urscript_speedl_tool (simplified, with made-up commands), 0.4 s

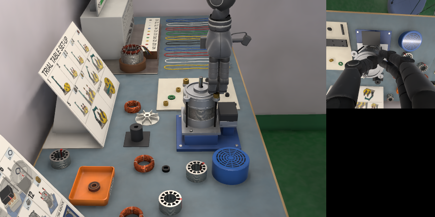R 139 535 967, 0 100 0, -4 0 -100, 0, tips 0 -5 174, 15 4 177, -15 5 177. Base. Camera 727, -2 53 85, 100 3 0

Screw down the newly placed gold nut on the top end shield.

speedl(in_tool([0.003, 0.002, 0.000, 0.01, -0.01, 1.81]), a=5)
rq_move(255)
set_thumb([0.000, 0.000, 0.000])
set_index([0.000, 0.000, 0.000])
set_middle([0.000, 0.000, 0.000])
set_base([0.000, 0.000, 0.000])
